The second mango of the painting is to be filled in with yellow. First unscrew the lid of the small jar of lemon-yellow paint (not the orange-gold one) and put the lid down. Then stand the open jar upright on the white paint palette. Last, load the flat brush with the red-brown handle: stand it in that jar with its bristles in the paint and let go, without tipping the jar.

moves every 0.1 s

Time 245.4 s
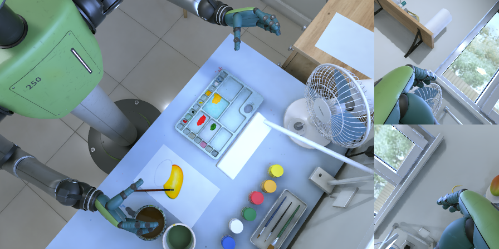C576 R470687244594495534534496406096t515488623i521606624m504606625r487607622l472604602e345725282 L548674359520483404413542474096t515512623i521394624m504394625r487393622l472396602e445699441

hold
hold
Li501500500r500511501l500502501
Li502500500m501500500r500542494l502524507
Li502500500m502500500r502563467l506554496
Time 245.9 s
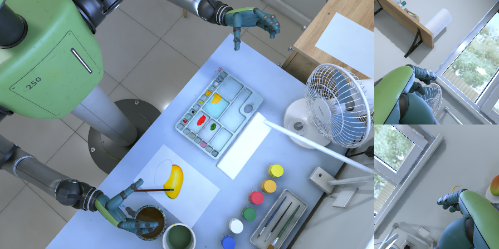C576 R470687244594495534534496406096t515488623i521606624m504606625r487607622l472604602e345725282 L548674359520483404413542474096t515512623i523395624m505394625r487424619l473412608e445699441

Lr503550448l507560468
Ll505537455
Ll501510466
Ll500500486
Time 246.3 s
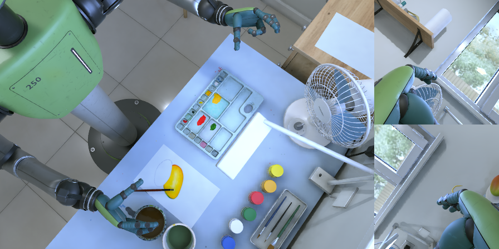C576 R470687244594495534534496406096t515488623i521606624m504606625r487607622l472604602e345725282 L548674359520483404413542474096t515512623i523394624m506394625r490461571l479462564e445699441

Lr500499495l500499494
hold
Ri501500500r500489501l500498501
Ri502500500m501500500r500458494l502476507
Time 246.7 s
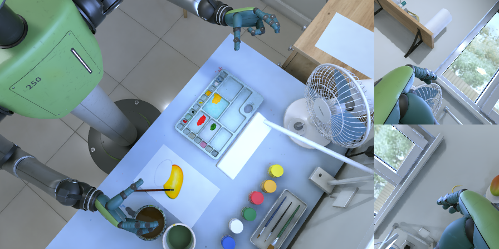C576 R470687244594495534534496406096t515488623i522605624m504606625r487599622l472602604e345725282 L548674359520483404413542474096t515512623i523394624m506394625r490460566l479461560e445699441

Ri502500500m502500500r502437467l506446496
Rr503451448l507440468
Rl505463455
Rl501490466
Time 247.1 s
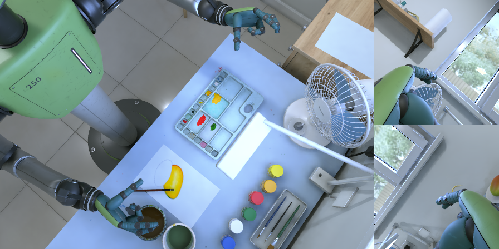C576 R470687244594495534534496406096t515488623i523606624m506606625r490540572l479538570e345725282 L548674359520483404413542474096t515512623i523394624m506394625r490460566l479461560e445699441

Rl500500486
Rr500500495l500501494 Li500502501
L501503497501500501500t500494501i500509501m500506500
L502508491502499502500t500489501i500514501m500512500
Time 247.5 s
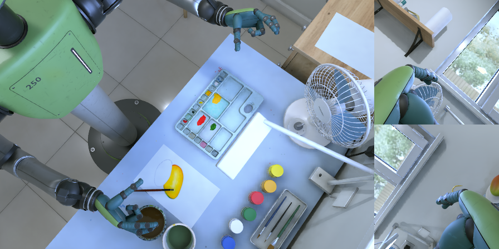C576 R470687244594495534534496406096t515488623i523606624m506606625r490540567l479539560e345725282 L548675358521484403413542474094t515508624i523401626m506398625r490460566l479461560e446699441

L505515484503498504500t500488501i501512500m500512500
L507522477504498506500t500488500i501504500m500512500
L508528471506497508500t500495500i500504500m500505500
L509533466508496509500t500495500m500505500
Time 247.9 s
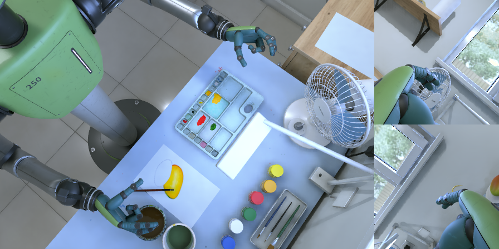C576 R470687244594495534534496406096t515488623i523606624m506606625r490540566l479539560e345725282 L552686347526494404410535474071t515496624i524411626m506410625r490460566l479461560e447705435

L510534463508496509500t500495500m500502500l500500499
L511535463508496509500t500487500i500505500m500506499r500500497l500500498
L511535463508496510500t500497500i500501500m500502500r500500499l501500500
L510534464508496510500t500503500m500499500r500500501
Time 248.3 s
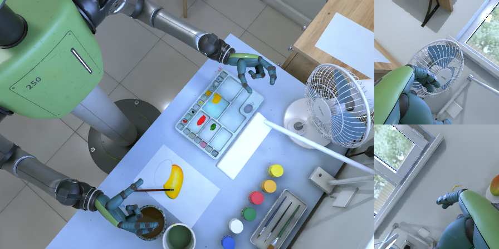C576 R470687244594495534534496406096t515488623i523606624m506606625r490540566l479539560e345725282 L556702331531509405408526472059t515488624i524414626m506414625r490460565l479461559e450717420

L510535463508496510500l500500501
L511535462508496510500t500504500
L511534463508497509500
L510535463508497509500e507513456
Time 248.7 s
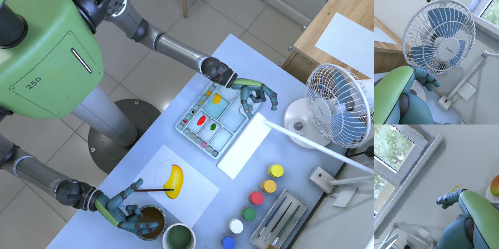C576 R470687244594495534534496406096t515488623i523606624m506606625r490540566l479539560e345725282 L561718314534525409406517470066t515493624i524413626m506412625r490460566l478461560e452725400

L510535463508496510500e506511453
L511535462509496510500e505509450
L511534462509496510500e506505449
L510534463508496510500e510501455
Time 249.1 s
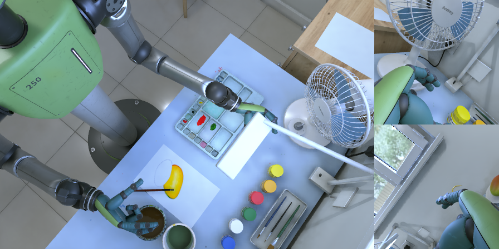C576 R470687244594495534534496406096t515488623i523606624m506606625r490540566l479539560e345725282 L565734298534541415406507465066t515494624i524413626m506412625r490460566l478461560e454729379

L509532465507496509500e515498466
L509528470507497507500e518497477
L507522477505497506500e518496485
L505514485503498504500e515497493
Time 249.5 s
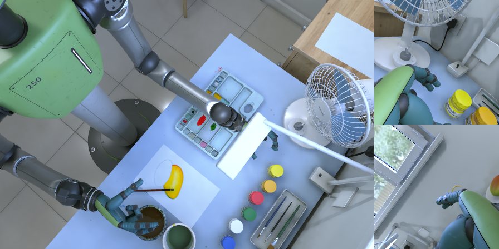C576 R470687244594495534534496406096t515488623i523606624m506606625r490540566l479539560e345725282 L568745286533551421408501461066t515494624i524413626m506412625r490460566l478461560e461728368

L503508492502499502500e510498498
hold
hold
L500501499
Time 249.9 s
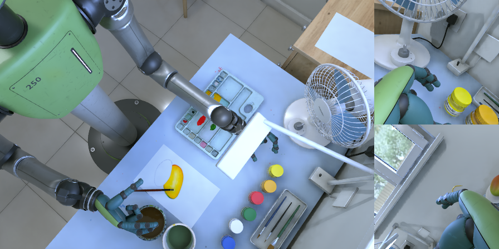C576 R470687244594495534534496406096t515488623i523606624m506606625r490540566l479539560e345725282 L569747284533553422408500461066t515494624i524413626m506412625r490460566l478461560e464727367

L504504495e508498499
L509508489e516496498
L514513484e523493494
L516517479e526491489
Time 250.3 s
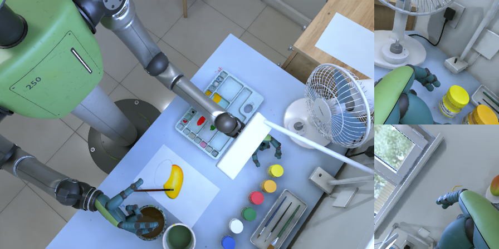C576 R470687244594495534534496406096t515488623i523606624m506606625r490540566l479539560e345725282 L573751279533553422408500461066t515494624i524413626m506412625r490460566l478461560e470726365

L516516479e524490485
L513513482e516491482
L508511485
L505508488
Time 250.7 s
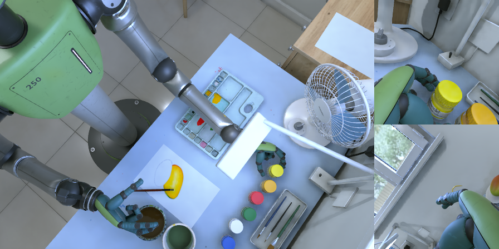C576 R470687244594495534534496406096t515488623i523606624m506606625r490540566l479539560e345725282 L578757271533553422408500461066t515494624i524413626m506412625r490460566l478461560e477722357

L502504494
L501501498
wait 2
Rt500503501i500494501m500497500 Lt500497500i500502500m500503500
Rt500508501i500489501m500492500 Lt500495500i500504500m500505500
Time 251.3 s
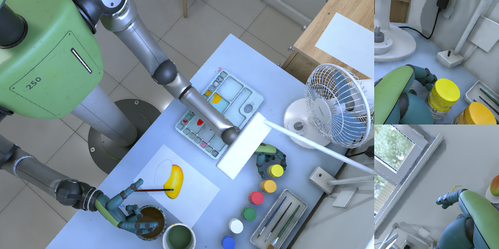C576 R470687244594495534534496406096t515488623i523604625m506605625r490540566l479539560e345725282 L579757270533553422408500461065t515493624i523414626m506413625r490460566l479461560e477721355

Rt500512501i501486501m500488500 Lt500495500i500504500
Rt500511500i501488500m500488500 L501500501t500496500i500504500m501505500
Rt500511500i500489500m500488500 Lt500496500i500505500m501505500
Rt500512500i500490500m500488500 Lt500496500i500505500m500505500
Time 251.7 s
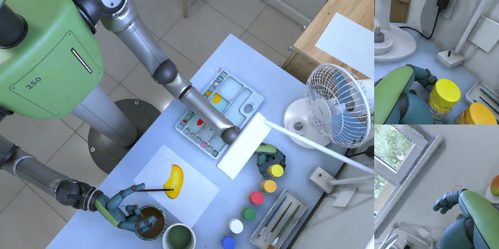C576 R470687244594495534534496406071t515503624i524587626m506590625r490540566l479539560e345725282 L579757270533553422408500461053t515487624i523419626m507420625r490460566l479461560e477721355

Rt500507500i500496500m501490500 Lt500496500i500505500m500505500
Rt500505500i500497500m501495500 Lt500496500i500505500m500505500
Rt499500500i500499500m501500500 Lt500496500i500505500m500505500
Rt500507500i500495500m500497500r500501499l500500499 Lt500496500i500506500m500505500
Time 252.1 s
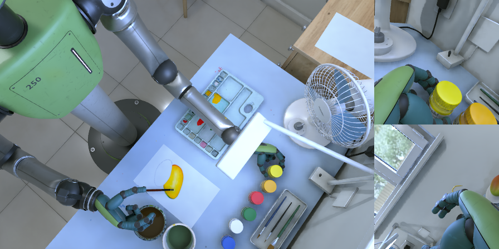C576 R470687244594495534534496406056t515510624i524581626m507582625r490540566l479539560e345725282 L579757270533553422408500461043t515484625i523425626m507425625r490460566l479461560e477721355

Rt500502500i500499500m500499500r500501500l501500500 Lt500495499i500503499m500502499
Rt501505500i500498500m499497500 Lt501481496i499508498m500508497r500500498l500500498
Rt500499500i500502500m499500500 Lt502468491i499514496m499513495r500500497l501500497
Lt503465489i498517496m499516495r500500497
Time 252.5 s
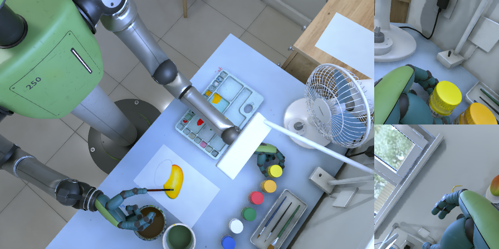C576 R470687244594495534534496406050t515515624i524579626m506579625r490541566l479539560e345725282 L579757270533553422408500461040t515481624i524427625m506426625r490460564l479461558e477721355

Rt500499500m500501500 Lt503465489i498519496m499517495r500500497l501499497
Lr500500497
Lt503473493i499515497m500514496r500500497l500500498
Re497499495 Lt502475494i499513497m500512496r500500497l500500498
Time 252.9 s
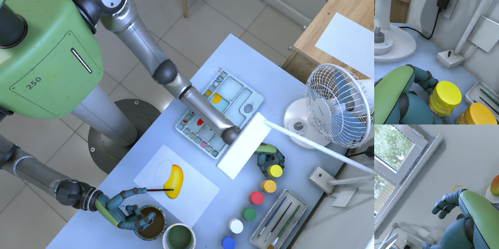C576 R470687244594495534534496406052t515513624i524580626m506580625r490541566l479539560e345725282 L579757270533553422408500461039t515481624i523427626m506427625r490460561l479460555e477721355

Re495497490 Ll500500498
Re495497488 Lr500499497l500499498
R500500500499500502500
R499501499498500504500
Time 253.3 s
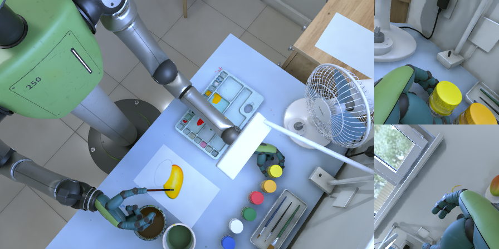C576 R470687244594496534534496406052t515513624i524580626m506580625r490541566l479539560e344724278 L579757270533553422408500461040t515482624i524427626m507427625r491459558l479459552e477721355

R498501499497500506500 Lr499499499l500499499
R498501499497499507500
R498502498496499509500
R497502498495499510500 Lt503474494r500498499
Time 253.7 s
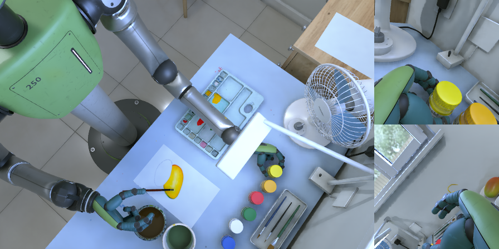C576 R469688243593508535535495407052t515513624i524580626m506580625r490541566l479539560e343724275 L579757270533553422408500461040t515482624i524427626m507427625r490459557l478459551e477721355

R497502498494499512500
R497503498494499513500
R497503498494499513500
R497503498494499512500 L500499500
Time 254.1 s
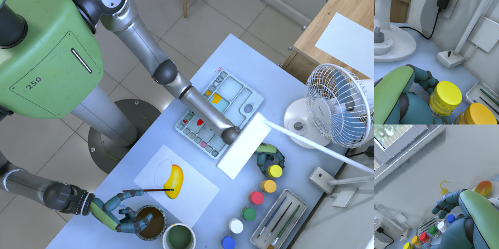C576 R468690243589529535538494408052t515513624i524580626m506580625r490541566l479539560e343722267 L579757270533553422408500461040t515482624i524427625m507427625r490457556l478458551e477721355

R497502498494499512500 L499493502
R497503498494499513500 L497485505
R498503499494499513500 L489477506500499500500e500504521
R498503499494499513500 L478474504t503472493i499514497m499512497e500504528
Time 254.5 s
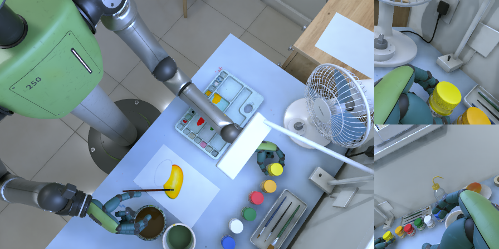C576 R466692242582548532540494409052t515513624i524580626m506580625r490541566l479539560e346720258 L577751272534553422408500460039t515482624i524427625m507427625r490457556l478458551e477722360

R498503499494499513500 L464481500500498500500t503469491i498515496m499514496e494506527
R498503498494499513500 L453490495500497500500t503466489i498517495m499516495e490506522
R498503498494499513500 L447494493500496500500t503465488i498518495m500517494e490505519
R498503499494499513500 L446495492500496500500e488505514
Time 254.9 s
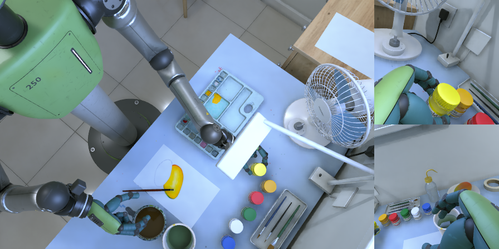C576 R465694241570566528542494410052t515513624i524580626m506580625r490541566l479539560e352717248 L558746271537553424410500456038t515481624i523428625m506427625r490457556l478458551e474725371

R499504500494499513500 L445496492500496500500e488504509
R499505500494499513500 L445497492500496500500e489503506
R500506502494499513500 L445497492500496500500e487504502
R501507503494499512500 L446496491500496500500e478506496
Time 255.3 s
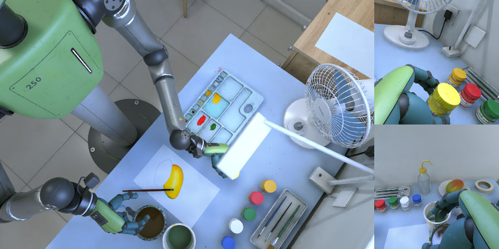C576 R464697241555580523544495411052t515513624i524580626m506580625r490541566l479539560e360715241 L533744269542553426413500450038t515481624i524428625m506427625r490457556l478458551e468727373

R503508504494499512500 L445496491500496500500e470507492
R503508505494499513500 L445496491500496500500
R504509507494499513500 L446497492500497500500
R506511509494499513500 L446497492500496500500
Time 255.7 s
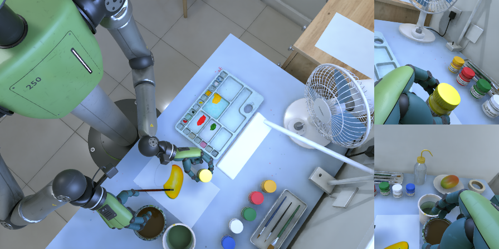C576 R465701243538591516546496411052t515513624i524580626m506580625r490541566l479539560e371713237 L509743266546554429416500446038t515481624i524428625m506427625r490457556l478458551e454729370

R508514511494499513500 L446496492499496500500e471501488
R510516514495499513500 L447496491499496500500e487500488
R512519519495499512500 L453496493500497500500e500499487
R515521522494499511500 L459497493500497500500e505498486
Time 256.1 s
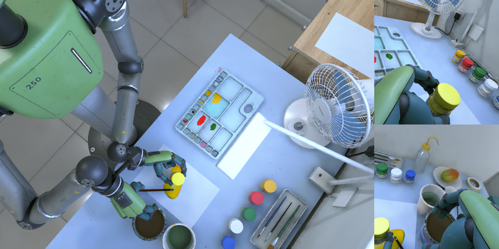C576 R468709249520598508548498412052t515513624i524580626m506580625r490541566l479539560e383713237 L486741263550553432419500441038t515481624i524428625m506427625r490457556l478458551e446729365

R515520521495499510500 L471498495500498500500e507498487
R515519521496499509500e528484489 L481499497e508498490
R514517519497499507500e529465468 L491500499e506499495
R511516515497500506500e528463470 L497501499500500500500e502500498
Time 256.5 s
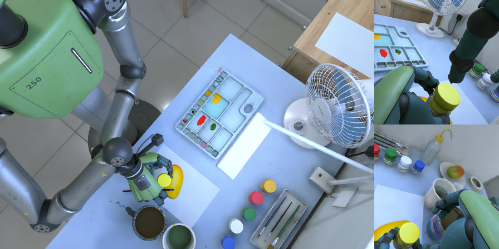C576 R475717258506600502550499413052t515513624i524580626m506580625r490541566l479539560e396706233 L477741262552553433421500439038t515481624i524428625m506427625r490457556l478458551e449729360

R508513512498500505500e523473483
R506509509500500504500e516484493
R503504505500500502500e509492497
R501501502
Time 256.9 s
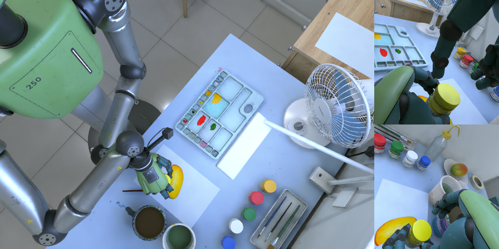C576 R477722261500600500549500413052t515513624i524580626m506580625r490541566l479539560e403698228 L477741262552553433421500439038t515481624i524428625m506427625r490457556l478458551e449729360

hold
hold
R501507499 L501500500498500496500e509499499
R502515499 L502501499497500492500e512499499
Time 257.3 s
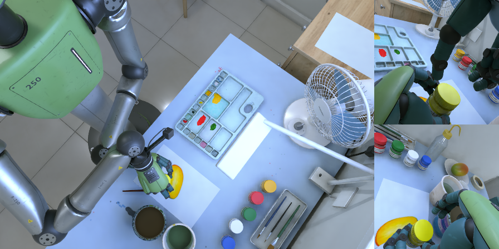C576 R478724261500600500549500413052t515513624i524580626m506580625r490541566l479539560e403698228 L477741262554549432421502439038t515481624i524428625m506427625r490457556l478458551e450728360

R503520498 L503502499496500490500e508499500
R502522499 L501501499495500491500
R501518499 L501500500497500494500
R500513499
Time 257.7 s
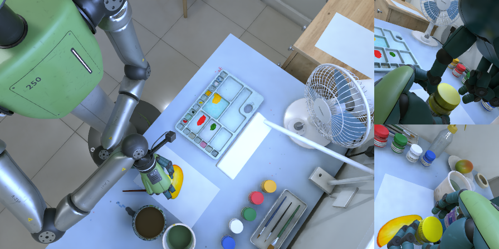C576 R478732261500600500549500413052t515513624i524580626m506580625r490541566l479539560e401700229 L478741262559540429421507439038t515481624i524428625m506427625r490457556l478458551e453728360

R500507500 L500500500
hold
R500500500
hold
Rt500503500i500497500m500497500
Rt500505500i500495500m500495500
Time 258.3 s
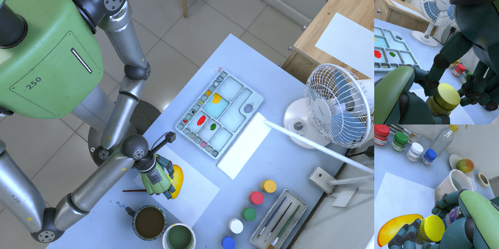C576 R478733261500600500549500413049t515515624i524579626m506579625r490541566l479539560e400701229 L478741262559540429421507439038t515481624i524428625m506427625r490457556l478458551e453728360

Rt500505500i500495500m500495500
Rt500504500i500494500m500495500
Rt500504500i500494500m500495500
Rt500504500i500494500m501500500
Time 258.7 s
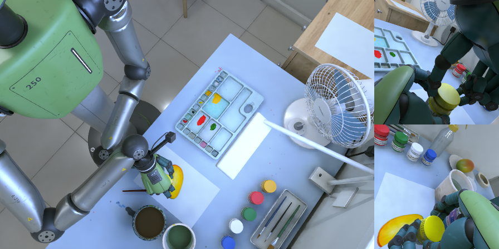C576 R478733261500600500549500413040t515518625i524573626m506574626r490541566l479539560e400701229 L478741262559540429421507439038t515481624i524428625m506427625r490457556l478458551e453728360

Rt500507499i499496499m500497499r500500499l500500499
Rt501520496i499491498m500491497r500500497l500500498
Rt503531491i498485496m499485495l500500497
Rt502524493i499488497m500488496r500500497
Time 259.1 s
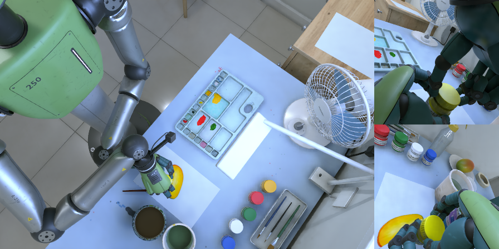C576 R478733261500600500549500413036t515521624i524572626m506573625r490541564l479539557e400701229 L478741262559540429421507439038t515481624i524428625m506427625r490457556l478458551e453728360

Rt502526493i498485496m500486496r500500497l501500497
hold
Rt502527492r500500497l501501498
Rt502528492m500486496l500500498
Ri498484496m500485495r500500497l500500498
Rt502529491l500500498
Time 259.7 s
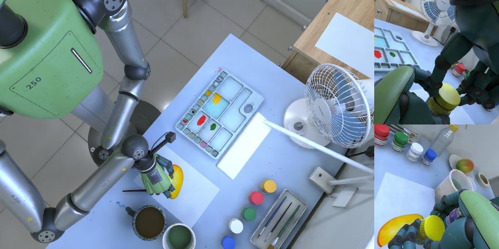C576 R478733261500600500549500413036t515521624i524572625m506573625r491540559l479539553e400701229 L478741262559540429421507439038t515481624i524428625m506427625r490457556l478458551e453728360

Rt502530491r499501498l500501498
Rt503531490m500484495
R500500500500499500500i497483496r500501499l500501499
R500500500500495500500t503532490r500501499l500501499 L500500500500503500500
R500500500500489500500t503532489i497482495m499483494 L501500500500506500500
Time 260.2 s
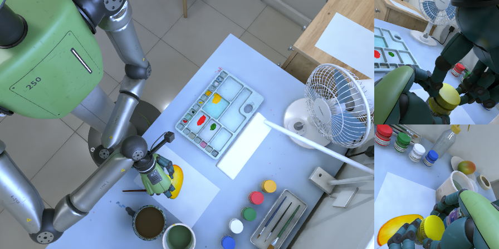C576 R478733261500600499554499416036t517521624i524572626m506573625r490542557l478541551e399700229 L478741262557540428420507441038t515481624i524428625m506427625r490457556l478458551e453728361

R500500501501483500500t502535488i498481495m499482494r499501499 L501500501500509500500
R500500501501478500500t500535488r500501499l500501500e486487482 L501500500500511500500
R500499501500472500500t497535488i499480494e483482478 L502500500500514500500
R500499501501466500500t493535487m501485494 L503499499500518500500
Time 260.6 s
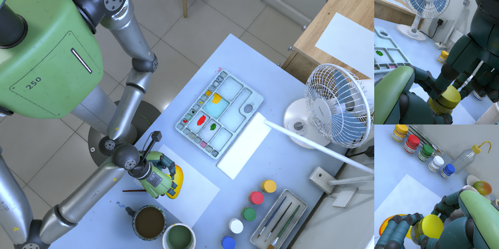C576 R478733261500600499580500440034t526521624i523573626m505569624r490543556l478542551e393695222 L478741262544540419411507455037t520481624i523428625m506429624r490457556l478458551e459728368

R500500502501463500500t489534488i499479494m501487495 L503499499500520500500
R500500500501463500500t486535487 L502500500499520500500t496465488i498515496m500514496e532492524
R500500500501464500500 L502500500499520500500t493464488m501512497e533490523
R500499500501464499500t485535487 L503500500500520500500e532488522
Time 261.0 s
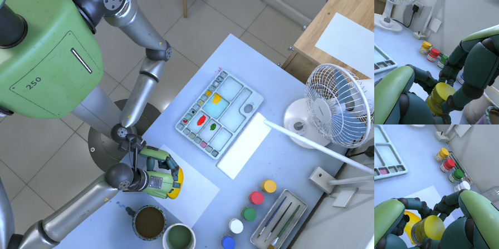C576 R478733261500600499599500490036t515521624i524572625m505573626r490543556l478542551e385686214 L479741261520540410402507482038t516481624i522429625m506427624r490457556l478458551e472725377

R500500500501464500500t494534488i499481495m501483494 L503500500500520500500i499516496m500516496e531487520
R500500499501464500500t500534488i498483495m501481493 L503500500500519500500e531485518
R500500498501464500500t505534489m500481493 L503500501500519499500e530484516
R500499499501464500500 L503499500500519499500e529483515
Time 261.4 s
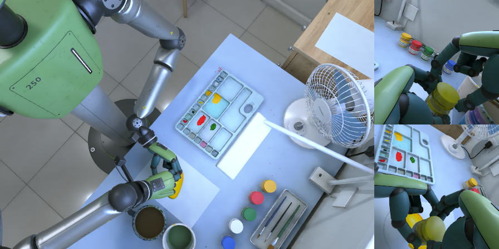C576 R478733261500600500591500542035t510521624i525570625m506572625r490543556l478542551e383676208 L479741261494540408401507510038t516480624i523428625m506427624r490457556l478458551e485719385

R501499499500464501500t506535488m500483494 L503500499500518500500e526483512
R501499500500466501500 L503500499500517500500e520485512
R500500501501479500500 L502500500500511499500
hold
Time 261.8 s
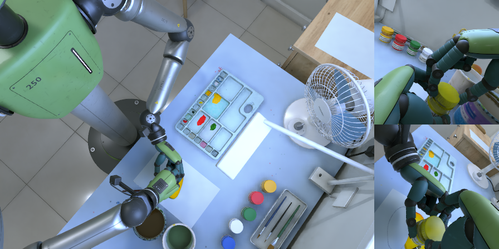C576 R478733261501600501569499573036t513521624i525571625m505572625r490543556l478542551e388670207 L479741261477539411404507528038t516480624i523428625m506427624r490457556l478458551e493714390

L499500499501502499500
R500500501499499501500 L500500499
hold
R500500501499496501500 L500500500501502499500
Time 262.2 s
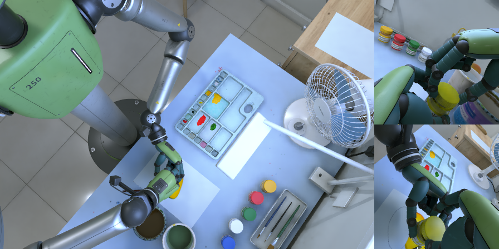C576 R478733261501600500568499573036t513521624i525570625m506572625r490543556l478542551e388670207 L479741261476539411405507529038t515480624i523429625m506427624r490457556l478458551e493713390

R500500500499484501500 L501500499501508499500e504496504
R501499500500472501500 L502500498500515499500e508493508
R501499499500466501500t505535488m500482494 L503501499500518499500e511490508
R501499500500464500500 L503501499501518500500e512489505
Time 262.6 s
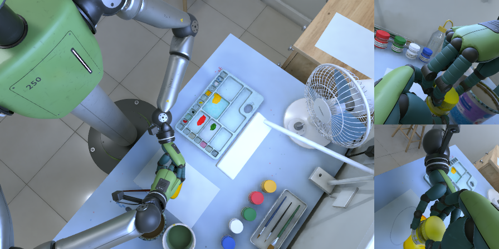C576 R478733261500600499532501595036t512521624i525570625m506573625r490543556l478542551e394671209 L479741261458540419413507549037t514480624i523429625m506426624r490457556l478458551e497711392

R501499500501464500500 L503501499501517500500
R501498500501465500500 L502500498500518500500
R501498500500464500500t506536487i497483495 L502500498499518500500
R500498501500464501500 L502500498499518500500
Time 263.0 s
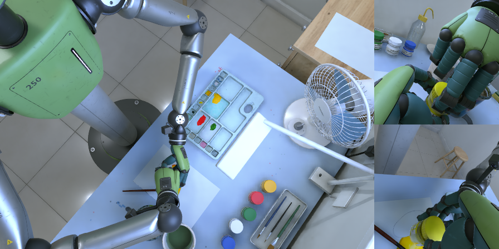C576 R478733260501600499479501598036t514521624i525571625m506573626r490543556l478542551e407672213 L479741260438539433429507570037t514480624i523429625m506426625r490457556l478458551e504705391

R500499501500465501500e531495515 L501501498500518500500
R500499500501464500500e530493516 L502501497500518499500
R500498500501465501500e528493516 L502500497500518499500
R500498501500466501500e526494516 L501500497500517500500
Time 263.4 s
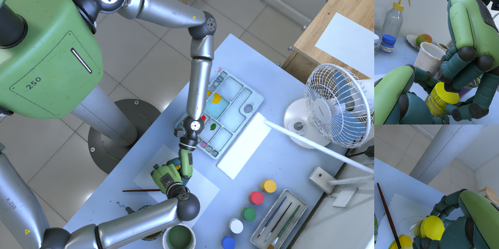C576 R478733261501600500433500574036t519521624i524571625m506572625r490543556l478542551e419669220 L479741260422540452450507586037t513480624i523429625m506426625r490457556l478458551e511699385

R500499501500472500500t499535488i498481495e520495513 L501501497500514500500
R500500500500480501500t499532489i498483495m500485494 L501500498500510500500
R500499500500489501500t499534489i497482495m500484494 L501499498500505500500t505466489
R500498500t499535488m500483494
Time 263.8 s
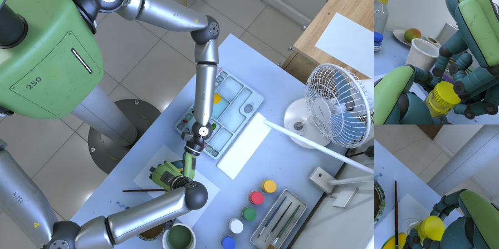C576 R478732261500600500416500555036t516521624i524571625m507572626r490543556l478542551e425668224 L479741260416540462461507592037t511480624i523429625m506426625r490457556l478458551e513697380

R499497500
R500497500t501532490i498483496m499484494 Lt507466489m499519494
Rt501525493i499487497m499487495
Rt502525493
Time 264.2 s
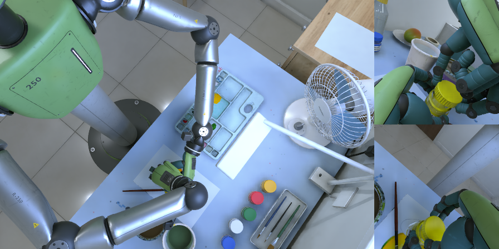C576 R478731261500600500416500555036t514521624i524571625m506573625r490543556l478542551e425667223 L479741260417540462461507592037t514480624i523429625m506426625r490457556l478458551e513697379

hold
hold
R500493500t503527493m500486496
R499486500500501500500
